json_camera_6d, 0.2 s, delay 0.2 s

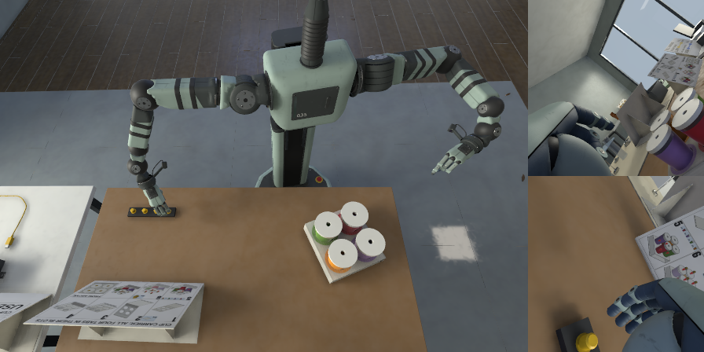R -398 118 1149, 5 48 88, 44 78 -45, 43, tips 13 12 104, 18 67 105, 3 67 105, -10 68 102. L 574 -17 947, -46 72 52, 65 -13 75, 61, tips 13 11 103, 13 -89 104, 6 -36 62, -8 -34 56. Base. Camera 1106, -5 -48 -87
{"right": {"position": [-0.398, 0.118, 1.149], "rotation": [0.899, -0.405, 0.170, 0.436, 0.777, -0.453], "gripper": 0.043, "thumb": [0.013, 0.012, 0.104], "index": [0.018, 0.067, 0.105], "middle": [0.003, 0.067, 0.105], "ring": [-0.010, 0.068, 0.102]}, "left": {"position": [0.574, -0.017, 0.947], "rotation": [-0.607, -0.683, 0.407, 0.649, -0.130, 0.749], "gripper": 0.061, "thumb": [0.013, 0.011, 0.103], "index": [0.013, -0.089, 0.104], "middle": [0.006, -0.036, 0.062], "ring": [-0.008, -0.034, 0.056]}, "base": [0.000, 0.000, 0.000]}

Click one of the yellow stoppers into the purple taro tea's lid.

{"right": {"position": [-0.399, 0.141, 1.175], "rotation": [0.898, -0.406, 0.169, 0.437, 0.776, -0.454], "gripper": 0.028, "thumb": [0.013, 0.019, 0.104], "index": [0.018, 0.059, 0.105], "middle": [0.003, 0.059, 0.105], "ring": [-0.010, 0.060, 0.102]}, "left": {"position": [0.573, -0.017, 0.947], "rotation": [-0.607, -0.682, 0.408, 0.650, -0.130, 0.749], "gripper": 0.060, "thumb": [0.014, 0.010, 0.103], "index": [0.013, -0.089, 0.104], "middle": [0.006, -0.036, 0.062], "ring": [-0.008, -0.034, 0.056]}, "base": [0.000, 0.000, 0.000]}
